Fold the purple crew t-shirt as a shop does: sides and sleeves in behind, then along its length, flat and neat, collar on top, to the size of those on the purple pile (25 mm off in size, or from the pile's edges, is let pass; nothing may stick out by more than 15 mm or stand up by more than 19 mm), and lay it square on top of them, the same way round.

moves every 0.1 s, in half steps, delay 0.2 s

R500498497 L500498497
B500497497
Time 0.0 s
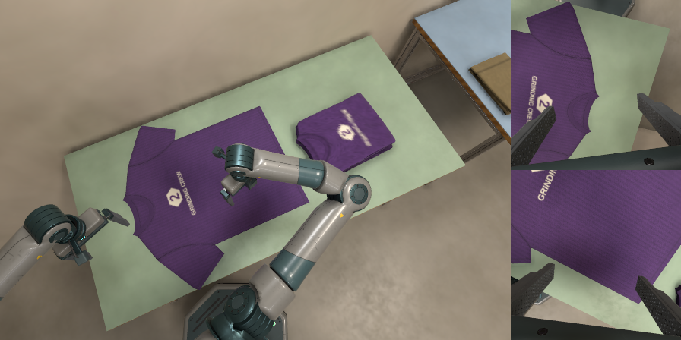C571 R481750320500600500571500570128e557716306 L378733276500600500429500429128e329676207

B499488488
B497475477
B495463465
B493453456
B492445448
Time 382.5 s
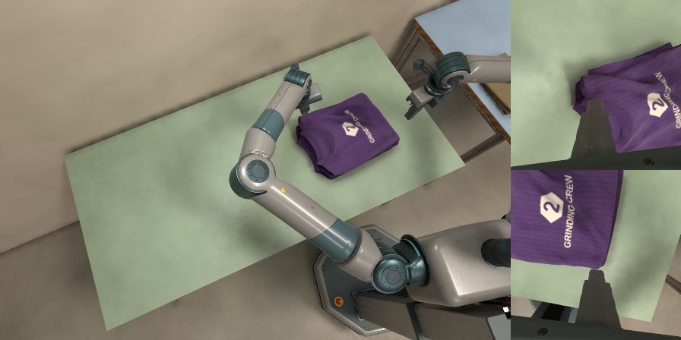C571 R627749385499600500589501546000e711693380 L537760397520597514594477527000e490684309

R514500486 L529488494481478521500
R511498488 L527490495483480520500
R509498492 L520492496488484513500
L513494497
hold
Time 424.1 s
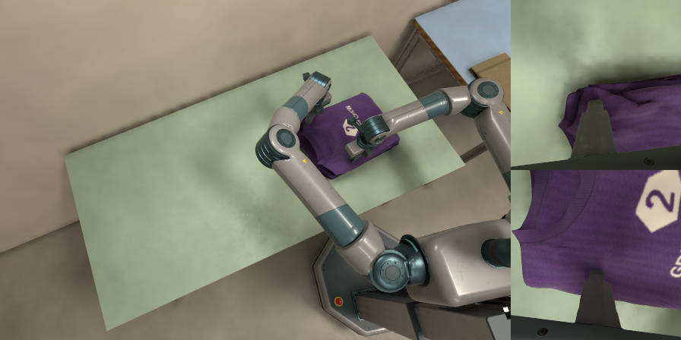C571 R585791361499600500589501546000e667714381 L544791404501600501588499547000e506694333

R497500508 L505500488
R497500508 L507502489
R498500507 L505502490
R500500506 L505502490
R500500506
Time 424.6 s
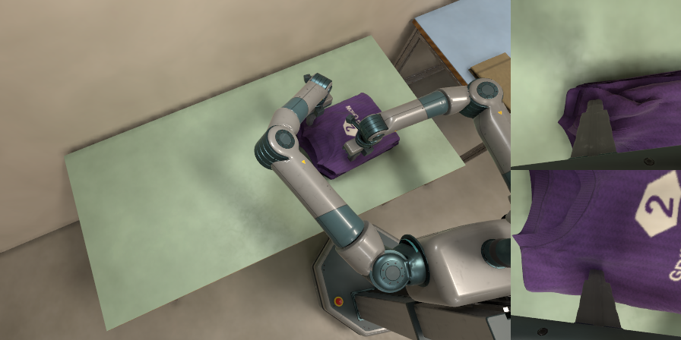C571 R584791362499600499589501546000e666714381 L544791403501600501588499547000e505694332

hold
hold
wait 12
R503492500 L503496497
R503486500 L503488497
R503476500 L503480497
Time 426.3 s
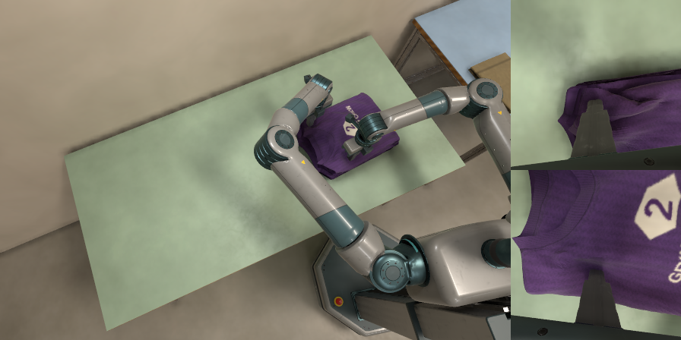C571 R583791363499600500589501546000e666715381 L544791402501600501588499547000e505694332

R503468497 L503472497
R504460499 L503466497
R506454498 L504460499
R507450499 L506454500
R507446499 L506452500
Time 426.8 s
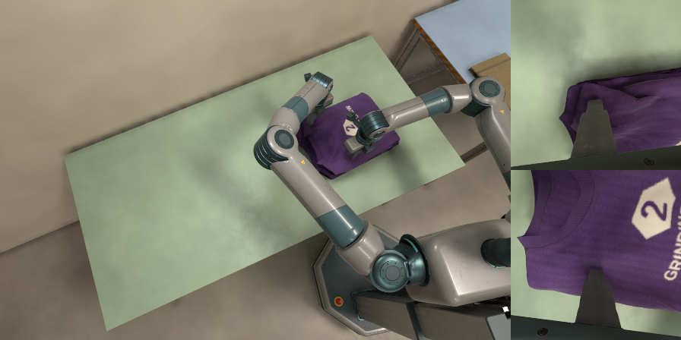C571 R583787363499600500589501546000e667712381 L545788402501600500588499547000e505692331

R511442501 L508450501
R514440501 L511450501
R518438503 L517450501
R522438505 L521450503
R526438506 L529452504
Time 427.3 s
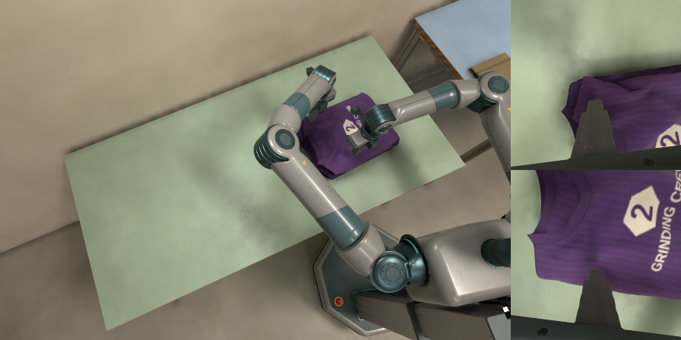C571 R584778364499600500589501546000e668706381 L545781402501600500588499547000e506688330

R532440507 L534452506
R535440510 L538454507e531474515
R538442510 L541456507e534476518
R542446512 L545460506
R542448512 L545462506
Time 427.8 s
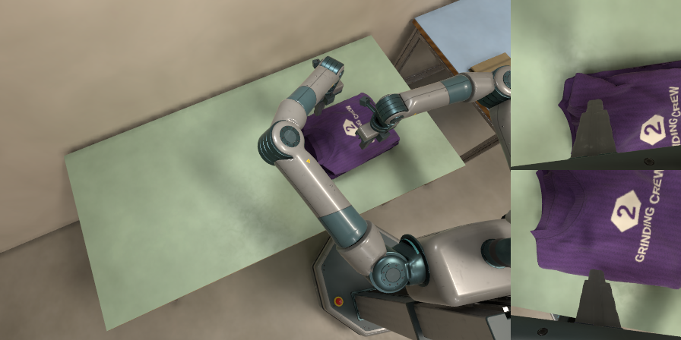C571 R589767365499600500589501546000e673699381 L550772403501600500588499547000e509684331

R540454510 L546466508
R539458512 L543470508
R538464510 L542474506
R535468510 L539478506
R531474508 L534482506
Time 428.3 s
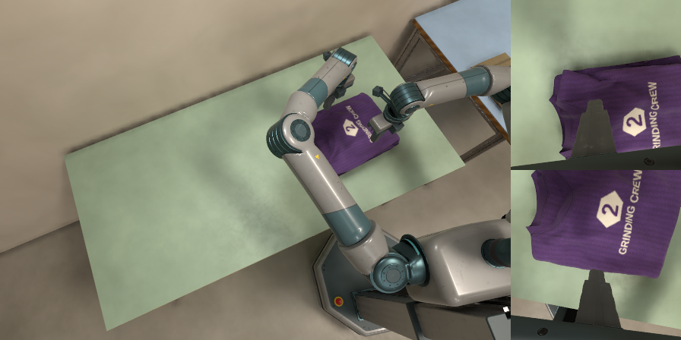C571 R597756368499600500589501546000e681694381 L558764406501600500588499547000e514680334

R525480505e523488499 L528486505
R518486503 L520490502
hold
hold
hold
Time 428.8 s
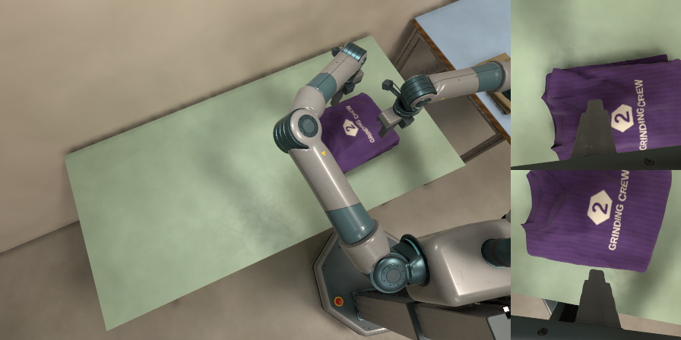C571 R602751369499600500589501546000e686691381 L564761407501600500588499547000e519678336

hold
R504500499
R507504502
R514510504
R519516507
R525522510
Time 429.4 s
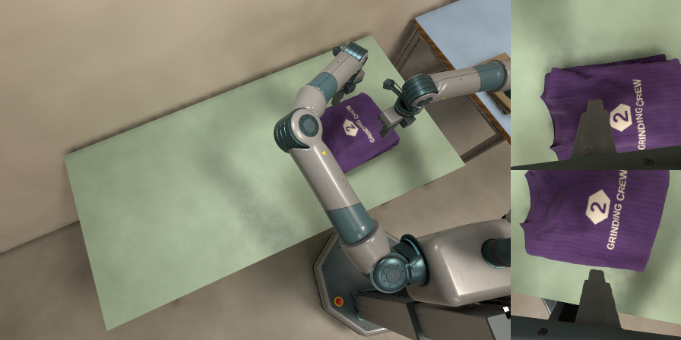C571 R603751370499600500589501546000e687691381 L565761407501600500588499547000e519678336

R530528514
R534534515
R537540516
R538546517
R538552517
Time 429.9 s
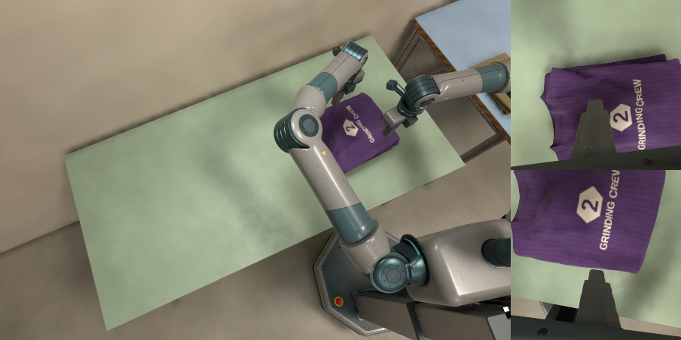C571 R608757373499600500589501546000e691694382 L565761407501600500588499547000e519678336

R538556517
R537560516
R534560515
R530564514
R525564510
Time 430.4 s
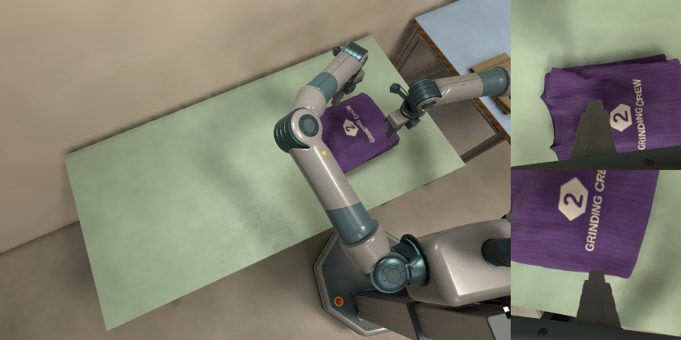C571 R615767376499600500589501546000e699701383 L565761407501600500588499547000e519678336

R521562509e520534502
R516560507e517534501
R514558504
R510554502
R508548501
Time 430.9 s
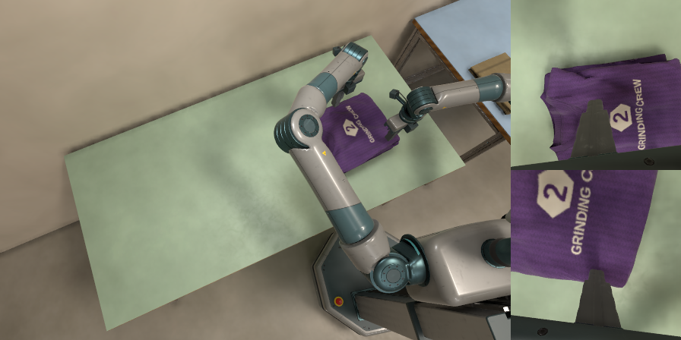C571 R619779379499600500589501546000e704709384 L565761407501600500588499547000e519678336

R506542500
R504536499
R503526500
R502518499
R502510499
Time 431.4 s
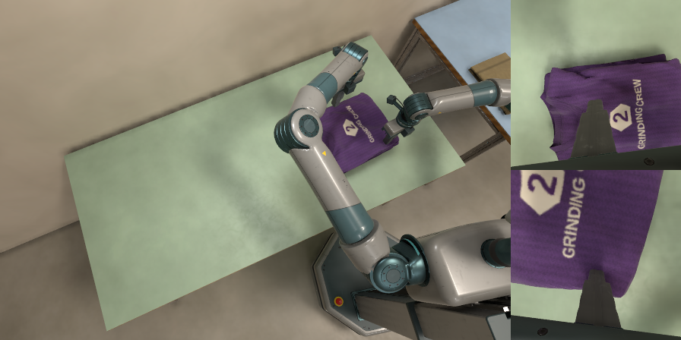C571 R620788379499600500589501546000e705715384 L565761407501600500588499547000e519678336

hold
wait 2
R502502499
R502504499
R504506499
R504506499
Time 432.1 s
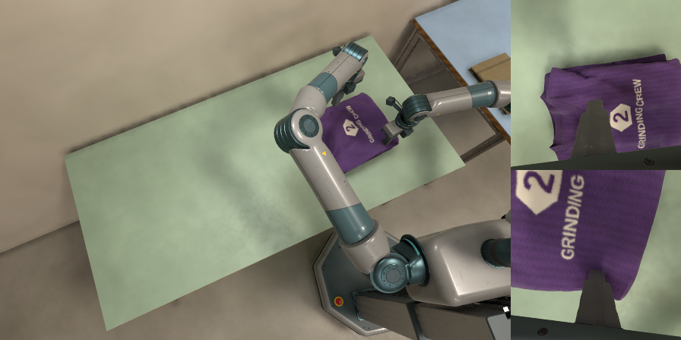C571 R620790379499600500589501546000e705716384 L565761407501600500588499547000e519678336

R507504499
R507502499
R510502499
R511502501
R514502501
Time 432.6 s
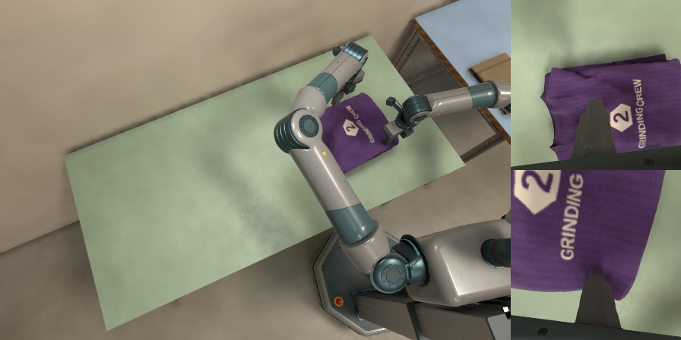C571 R621791379499600500589501546000e706717384 L565761407501600500588499547000e519678336

R515502503
R517502501
R517502501
R514502501
R513502500
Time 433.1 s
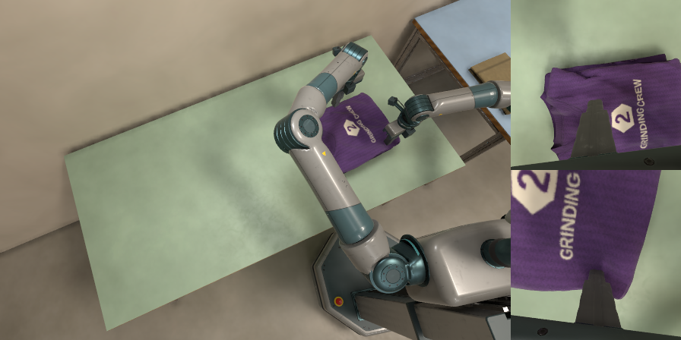C571 R622791380499600500589501546000e708717384 L565761407501600500588499547000e519678336

R510502499
hold
hold
hold
hold
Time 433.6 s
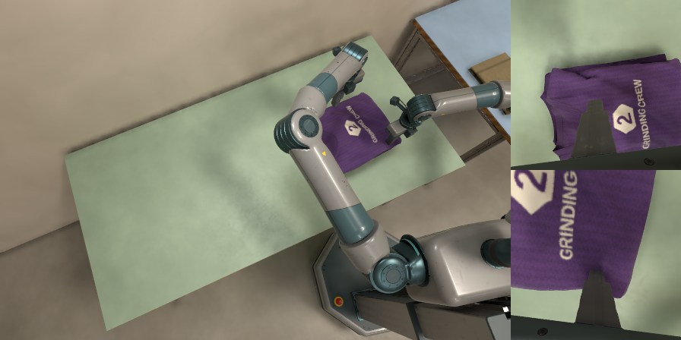C571 R624791380499600500589501546000e709717384 L565761407501600500588499547000e519678336

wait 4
R503496500
R503488500
R503478500
R500468500
R500460500
R499454498
R499448498
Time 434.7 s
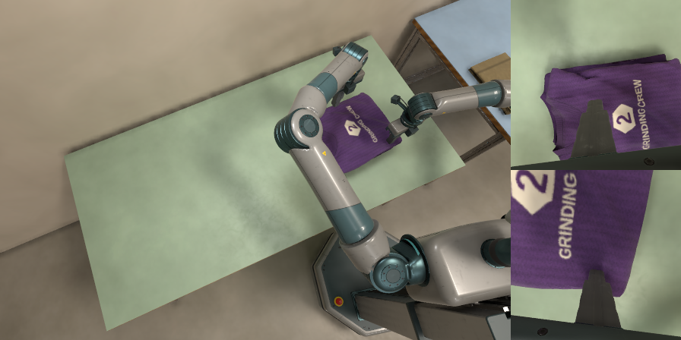C571 R624789380499600500589501546000e709716384 L565761407501600500588499547000e519678336

R497442497
R495438497
R493436495
R492434494e490458498
R489434493
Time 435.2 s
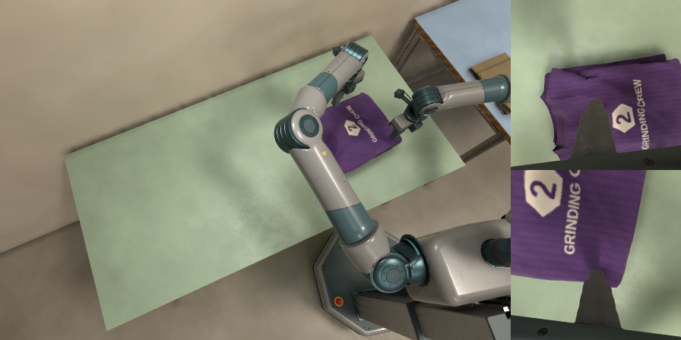C571 R624779380499600500589501546000e709710383 L565761407501600500588499547000e519678336

R488432492
R487434490
R484436490
R482438489
R481444490
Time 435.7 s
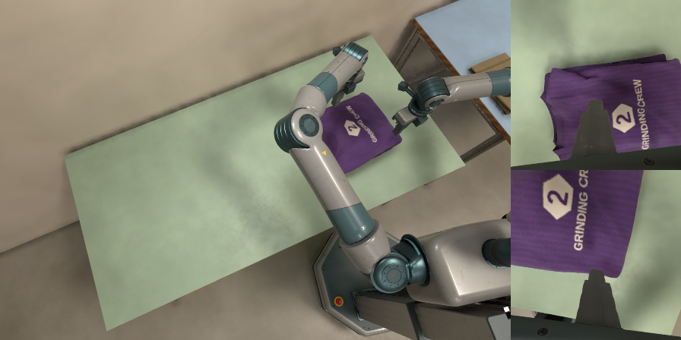C571 R622767379499600500589501546000e707702383 L565761407501600500588499547000e519678336

R481446490
R482454489
R485460489
R488466492
R489472493
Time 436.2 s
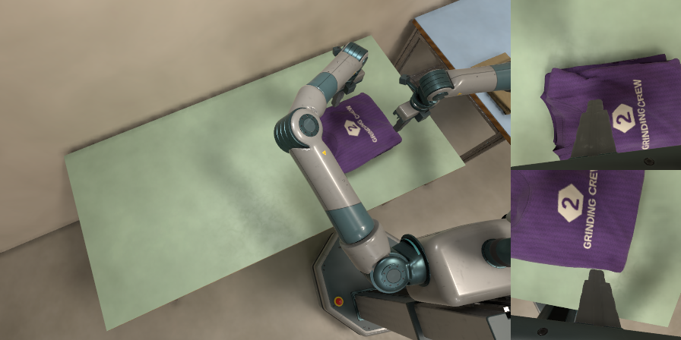C571 R618757378499600500589501546000e703695382 L565761407501600500588499547000e519678336

hold
hold
R500494497
hold
hold
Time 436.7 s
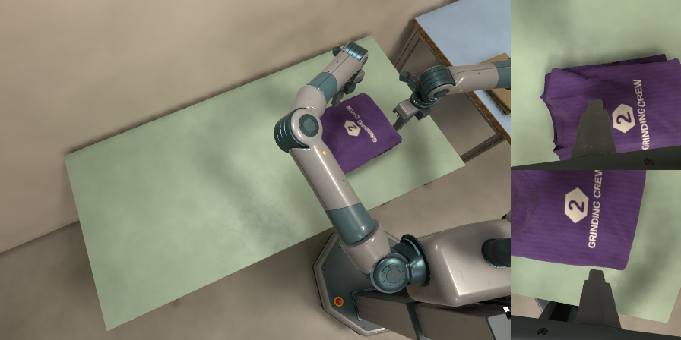C571 R616751377499600500589501546000e700693381 L565761407501600500588499547000e519678336

hold
R491500492
R480502486
R466506479
R458508475e456498501
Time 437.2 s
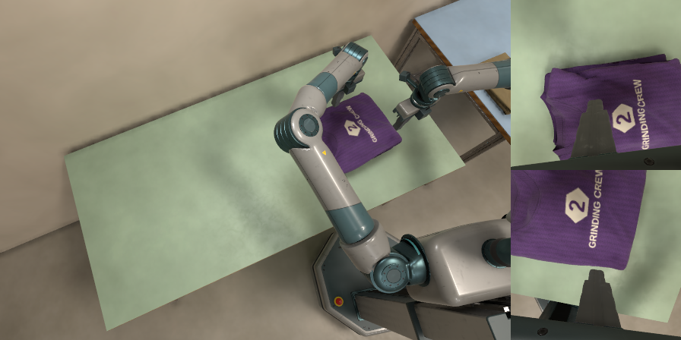C571 R616751376499600500589501546000e700692381 L565761407501600500588499547000e519678336

R451508473
R451506473
R454506474
R462506477
R474504482
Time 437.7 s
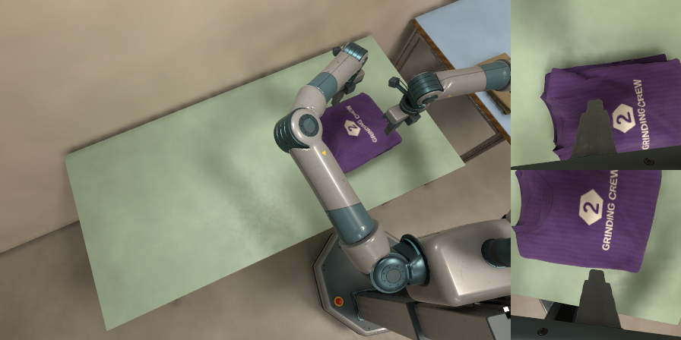C571 R608753372499600500589501546000e692692382 L565761407501600500588499547000e519678336

hold
hold
hold
R502498499
hold
hold
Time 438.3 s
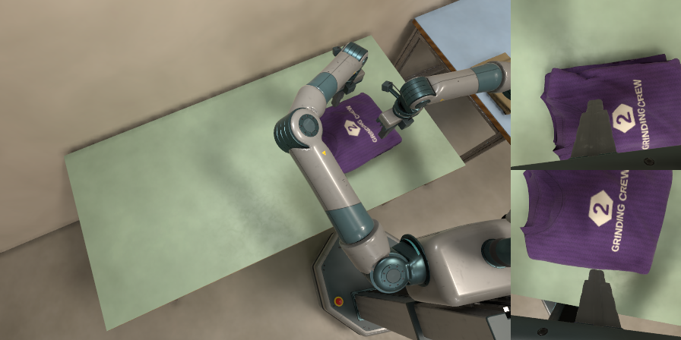C571 R602754370499600500589501546000e687692381 L565761407501600500588499547000e519678336

R497500497
R494504492
R488508489
R481514484
R476520481
R471526478
R466532476
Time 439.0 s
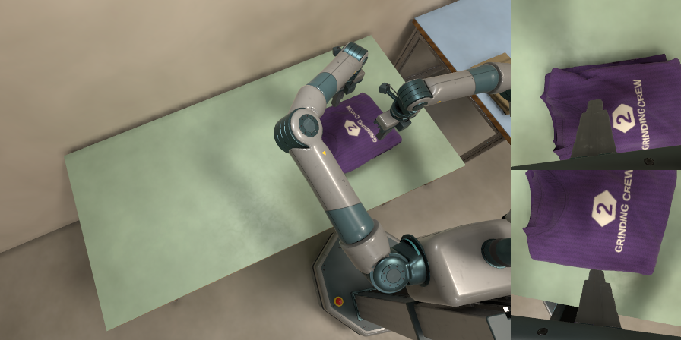C571 R600755368499600500589501546000e685693381 L565761407501600500588499547000e519678336

R464536473
R461542473
R460546471
R461550473
R465554475
